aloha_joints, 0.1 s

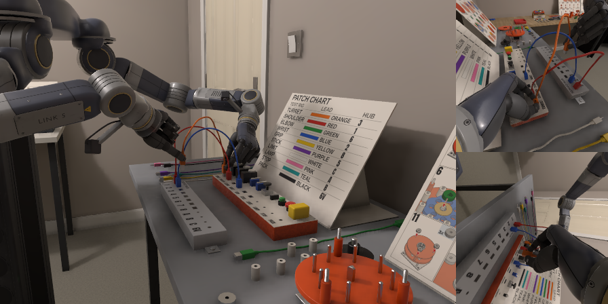R joints 90 62 -100 129 92 -50 -97, 374 -125 131, 70 25 -67, -35 94 0, 3, tips 15 34 124, 16 58 125, 7 45 63, -10 43 56, -22 42 51. L joints 28 66 -77 58 112 -80 -35, 486 44 64, -54 -20 -82, -35 94 0, 2, tips 16 -34 124, 16 -58 125, 7 -45 63, -10 -43 56, -22 -42 51. Torso joints 517. Base. Camera 478 -902 316, 1 97 -22, 100 -1 0
[0.487, 1.146, -1.348, 1.017, 1.952, -1.391, -0.618, 0.02, 0.016, -0.034, 0.124, 0.016, -0.058, 0.125, 0.007, -0.045, 0.063, -0.010, -0.043, 0.056, -0.022, -0.042, 0.051, 1.579, 1.084, -1.742, 2.253, 1.611, -0.872, -1.699, 0.03, 0.015, 0.034, 0.124, 0.016, 0.058, 0.125, 0.007, 0.045, 0.063, -0.010, 0.043, 0.056, -0.022, 0.042, 0.051, 0.517, 0.000, 0.000, 0.000]

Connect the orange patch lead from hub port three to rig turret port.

[0.488, 1.144, -1.349, 1.016, 1.950, -1.390, -0.622, 0.00, 0.017, -0.048, 0.119, 0.018, -0.045, 0.121, 0.007, -0.045, 0.063, -0.011, -0.042, 0.056, -0.021, -0.041, 0.051, 1.577, 1.084, -1.742, 2.252, 1.611, -0.872, -1.699, 0.00, 0.016, 0.047, 0.120, 0.018, 0.044, 0.121, 0.006, 0.045, 0.063, -0.010, 0.043, 0.056, -0.021, 0.042, 0.051, 0.517, 0.000, 0.000, 0.000]
